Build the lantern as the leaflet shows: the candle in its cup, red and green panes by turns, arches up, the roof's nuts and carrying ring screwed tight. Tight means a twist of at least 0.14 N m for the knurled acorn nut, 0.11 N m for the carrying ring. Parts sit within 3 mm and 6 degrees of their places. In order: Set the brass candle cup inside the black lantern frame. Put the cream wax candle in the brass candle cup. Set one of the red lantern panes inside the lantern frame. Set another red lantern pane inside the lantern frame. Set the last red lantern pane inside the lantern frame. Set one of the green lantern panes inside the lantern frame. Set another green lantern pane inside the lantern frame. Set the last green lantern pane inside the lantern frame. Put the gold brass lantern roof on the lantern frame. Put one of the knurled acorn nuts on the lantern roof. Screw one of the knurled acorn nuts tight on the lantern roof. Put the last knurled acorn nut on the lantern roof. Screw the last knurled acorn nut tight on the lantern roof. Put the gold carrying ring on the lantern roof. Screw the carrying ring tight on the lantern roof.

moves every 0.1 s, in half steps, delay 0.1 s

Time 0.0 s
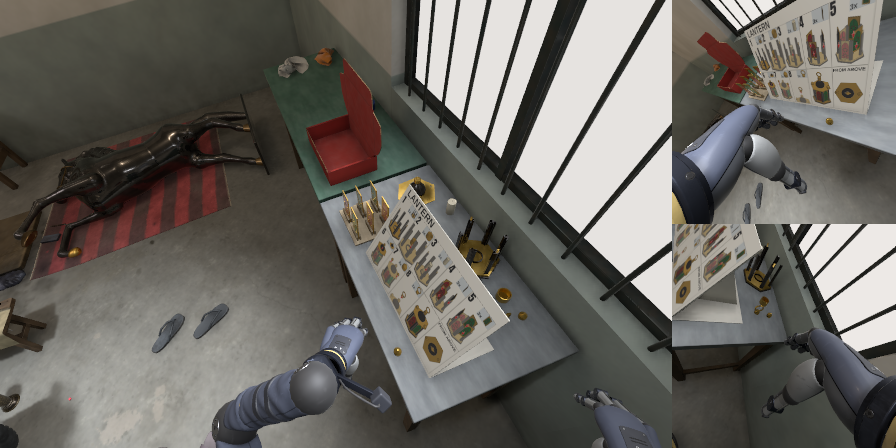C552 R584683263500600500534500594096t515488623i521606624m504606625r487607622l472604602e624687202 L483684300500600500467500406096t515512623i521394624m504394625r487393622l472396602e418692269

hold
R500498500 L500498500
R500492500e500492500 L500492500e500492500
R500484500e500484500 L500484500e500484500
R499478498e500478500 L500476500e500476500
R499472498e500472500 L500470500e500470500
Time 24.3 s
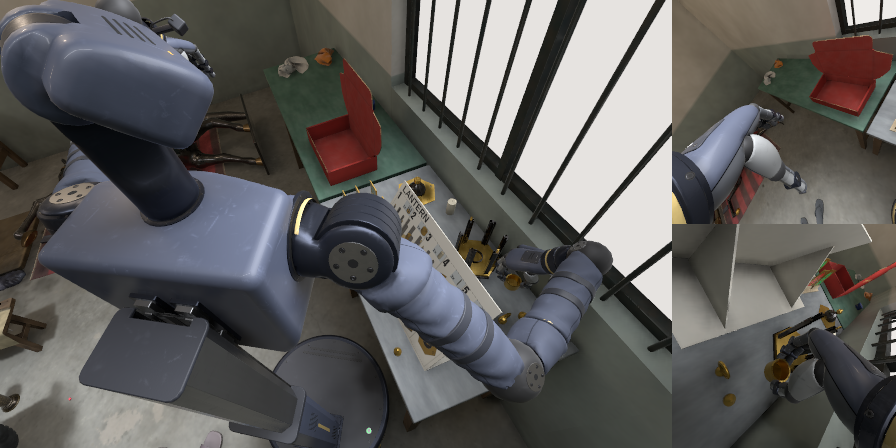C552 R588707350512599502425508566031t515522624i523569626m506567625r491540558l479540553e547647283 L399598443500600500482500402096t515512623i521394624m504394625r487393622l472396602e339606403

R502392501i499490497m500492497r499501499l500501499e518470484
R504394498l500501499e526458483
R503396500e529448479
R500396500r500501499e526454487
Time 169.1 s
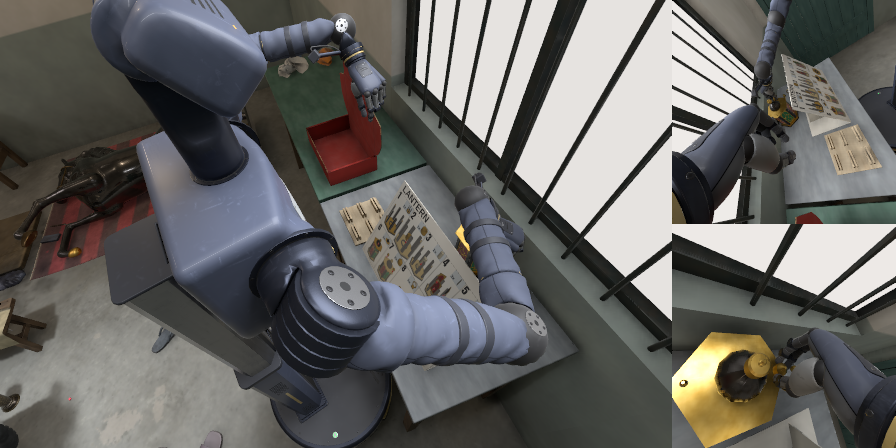C552 R581697368500600501596500473013t514533624i524561625m506561625r491541558l479541553e549640297 L502639450504600494448507585007t516469625i516438626m507456574r490460566l479461560e413595466

R501498498497544501500
hold
Rt504517495r500501499l500500499
hold
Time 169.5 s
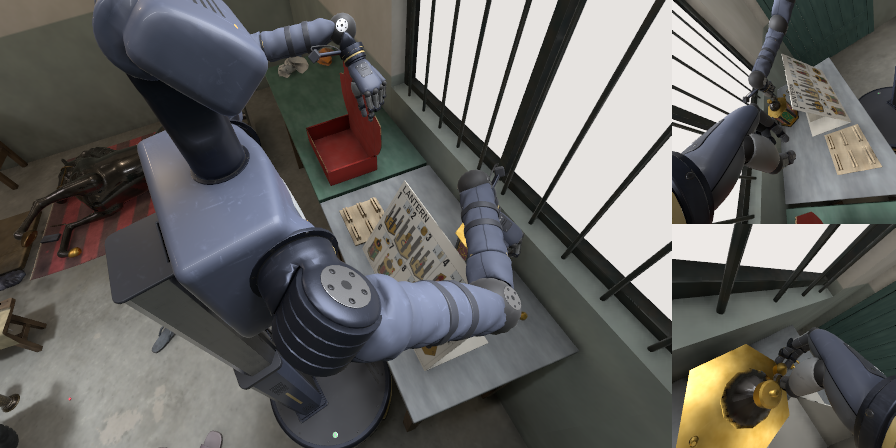C552 R581697368500600500574500432013t514533624i524561625m505561625r490542557l478542552e545642307 L502639451504600494448507585007t516469625i516438626m507456574r490460566l479461560e413595466

hold
hold
R503498499500494500500t502509497i499496499m500497499
R503498499500490500500t500501500i500499500m500499500e508494488
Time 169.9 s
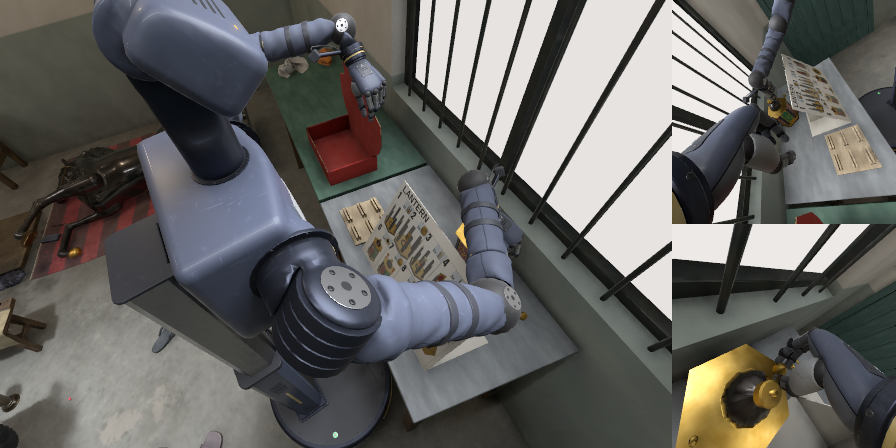C552 R581697368500600499574500433013t515533625i524561625m505560625r490542556l478542551e545642307 L502639451504600494448507585007t516469625i516438626m507456574r490460566l479461560e413595466

R501498498500488500500t500499500i500501500m500501500e509494486
R501500498500482500500t500498500i500503500m500503500
R502500501502454501500t500497500i500504500m500504500
R500500500500424500500t500495499i500505500m500505500r500499502l500499501
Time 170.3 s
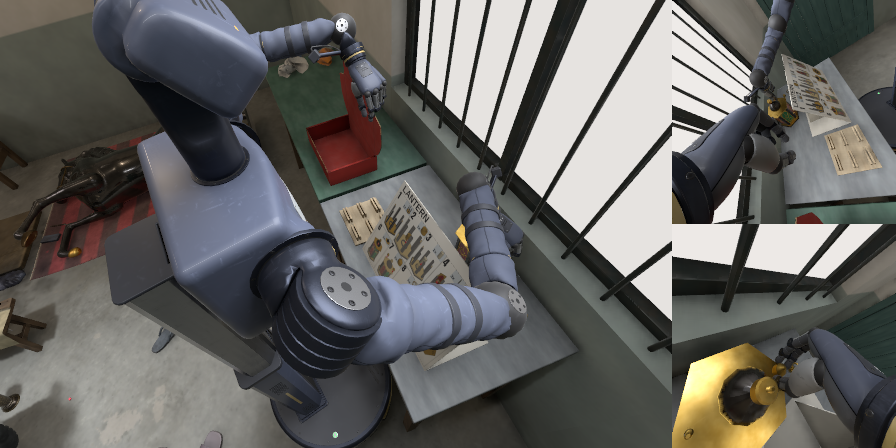C552 R582697368500600500580499440017t515530625i524562625m505562625r490542556l478542551e547641304 L502639450504600494448507585007t516469625i516438626m507456574r490460566l479461559e413595466

R499500497500408500500i500503500r500499504l500499504e528476416
R499500497499404502500t500498499m501502500l500499503
R499500497501404503500r500499507l501499505
R498502499502404501500t500505500i500496500m501497500r500499507l501499506e518464420
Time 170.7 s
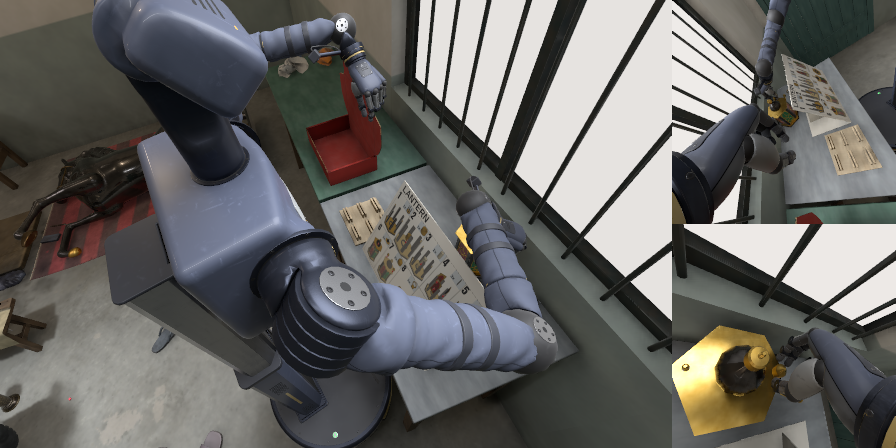C552 R582697368500600499600500497026t515525624i524567625m506567625r490541559l478540554e552637289 L502639450504600494449507585007t516469625i516438626m507456574r490460566l479461560e413595466

R500500500502404501500m500496500l501499505
R500498500502406501500i500495500m500496500
R498500499501404503500t500504500i500495500m500496500e517450459
R499500497502410501500t500501500i500495500m500496500e525438481
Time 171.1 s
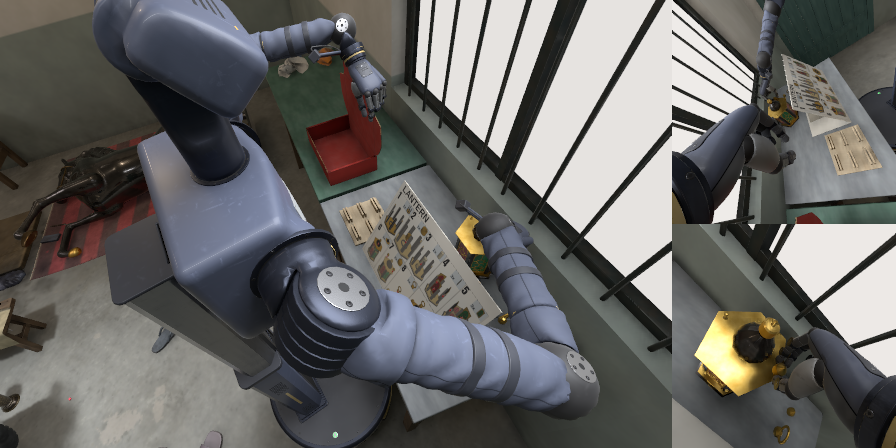C552 R582697368500600499578500562018t515530624i524563625m506563625r490540566l479539560e555629274 L502639450504600494448507585007t516469625i516438626m507456574r490460566l479461560e413595466

R503498499502444501500t500501499i499498499m500499499
R500498500502484501500t500507498i498496498m500497498r500500498l500500498
R498500499502526501500t501513496i498493497m500496497r500500497e498504504
R498498499500554500500t501514496m500495498r500500497l501500497
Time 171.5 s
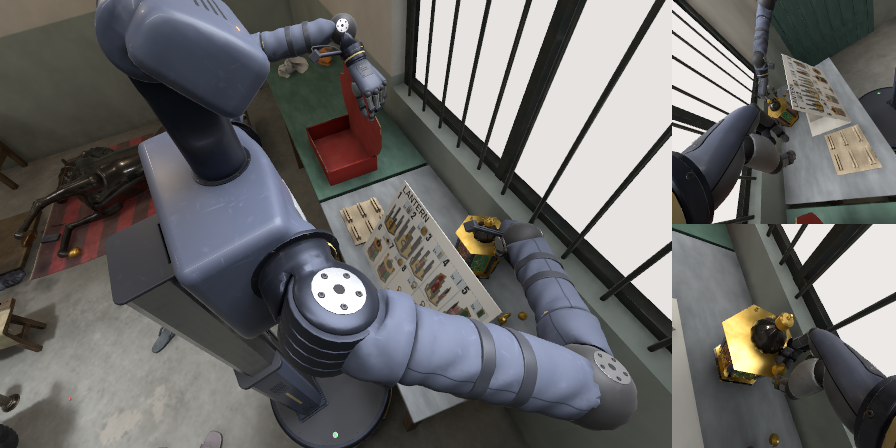C552 R582697368500600499547500589016t515531624i524562625m506561624r490540566l479539559e558621272 L502639451504600494448507585007t516469625i516438626m507456574r490460566l479461560e413595466

R499498502500570500500i499492498m499494498r500500497
R499498502500582500500r500500497l501501497
R501498503500594500500r500500497e487542551
R501498503501600498500r500500497l500500498
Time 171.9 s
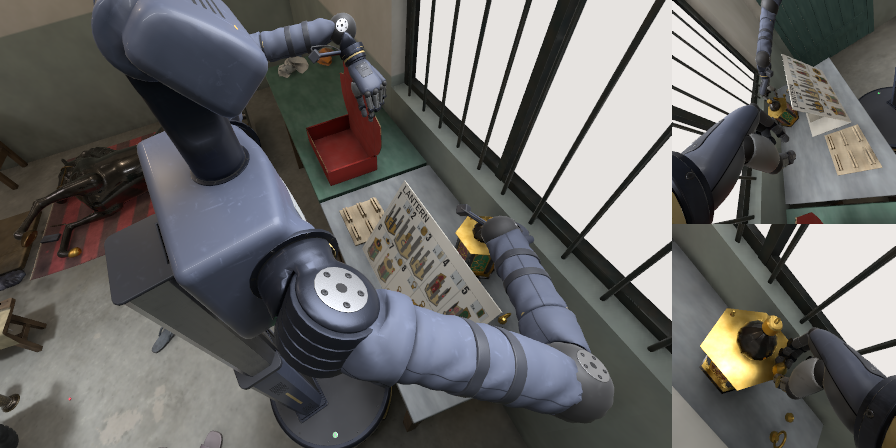C552 R582697368499600500582501557013t514533623i524561625m506561624r490540562l479539556e556627275 L502639450504600494448507585007t516469625i516438626m507456574r490460566l479461560e413595466

R502498501499600497500t503513496r500500497l500500498
R502498501498600499500e482532586
R502498501497600501500r500501498l500501498
R502498501498600499500
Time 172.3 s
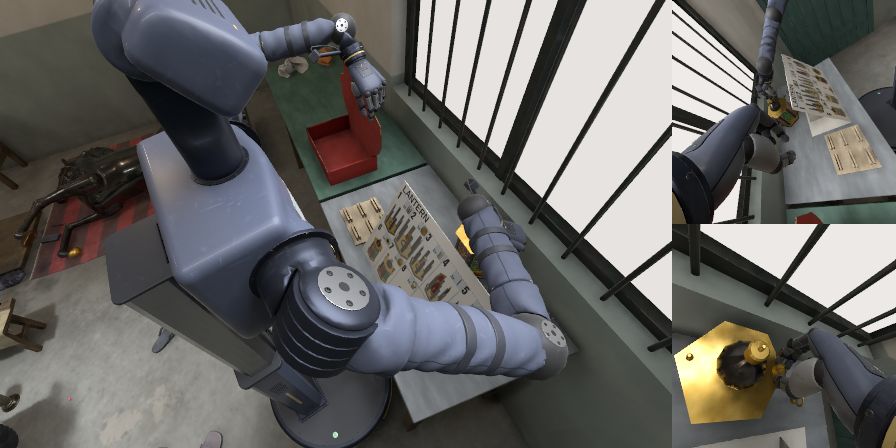C552 R582697368500600501599500488013t515532624i524561625m506560624r490540559l479540553e552636290 L502639450504600494448507585007t516469625i516438626m507456574r490460566l479461560e413595466

R502498501498590499500e474514583
R501498498498556499500m500496499r499501499l500501499
Rt502510497i499496498m500497499r500501499
R501498498499498502500t501503500i500499500m500499500r501500500
